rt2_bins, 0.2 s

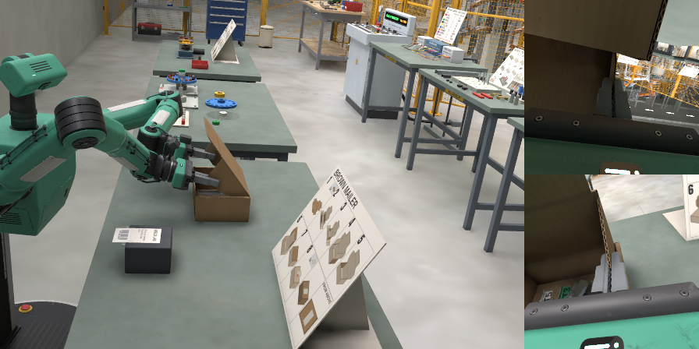R 630 -49 124, 97 14 -22, 13 -99 -4, 2. L 592 164 125, 95 21 -23, -23 97 -3, 2. Base. Camera 782 -1588 760, -1 93 -36, 100 4 8

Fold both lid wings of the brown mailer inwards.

0 128 128 128 128 128 128 255 128 128 128 128 128 128 222 128 128 128
